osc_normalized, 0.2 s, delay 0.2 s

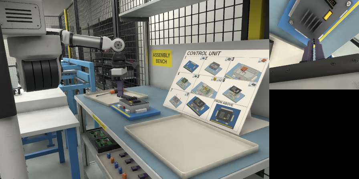R 635 143 932, 0 0 -100, -79 -62 0, 8. Base. Camera 48 -628 1145, 65 74 -20, 75 -66 -5

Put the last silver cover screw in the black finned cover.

[0.000, 0.000, -0.013, 0.000, 0.000, 0.000, 1.00, 0.000, 0.000, 0.000]
